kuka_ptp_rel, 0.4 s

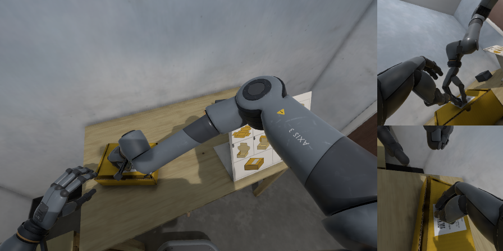R joints 90 11 -107 94 48 -34 65, 415 240 96, -3 -5 -100, 44 90 -5, 3, tips 17 36 123, 24 56 124, 6 56 124, -14 58 121. L joints -55 20 9 119 -32 52 59, 318 297 187, 73 -47 -50, -46 19 -87, 52, tips 16 -12 123, 27 -81 124, 6 -81 124, -16 -81 121. Torso joints 698. Base. Head -2 49. Camera 127 -2 670, 66 -2 -75, -3 -100 0

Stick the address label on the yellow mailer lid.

R: PTP_REL {A1 2.57, A2 -1.36, A3 -1.03, A4 -6.52, A5 9.31, A6 4.73, A7 -7.56}
R: GRIP(5.2)
R: SET_index({index_x -0.2, index_y 0.0, index_z 1.4})
R: SET_middle({middle_x 0.0, middle_y 1.0, middle_z -0.1})
L: PTP_REL {A1 -0.18, A2 0.07, A3 0.12, A4 0.42, A5 -0.01, A6 -0.19, A7 0.22}
L: GRIP(52.2)
SET_torso({t1 -2.2})
